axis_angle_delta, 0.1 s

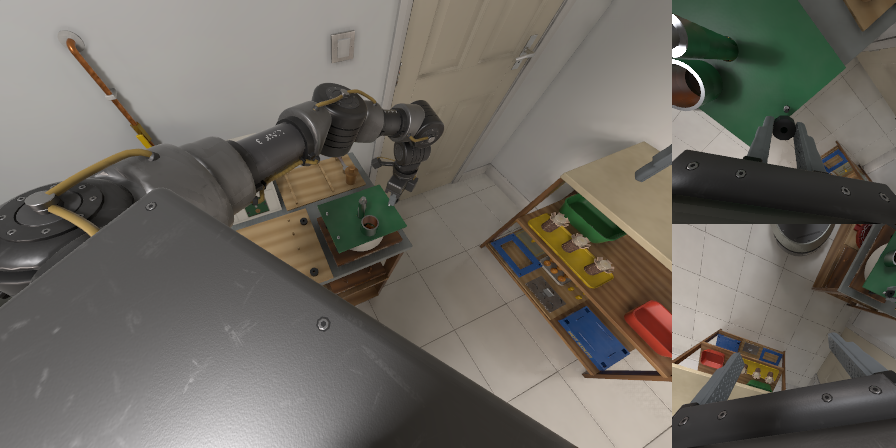R 577 -291 537, 0 0 -100, 0 100 0, 110. L 624 127 163, 0 0 -100, 100 -4 0, 27. Base. Head 32 59. Camera 107 35 812, 43 27 -86, 53 -85 0

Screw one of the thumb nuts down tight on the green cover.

right position: 0.0 0.0 0.0
left position: 0.0 0.4 -0.3; gripper: 1.8
base: 0.0 0.0 0.0
head: -0.1 0.0
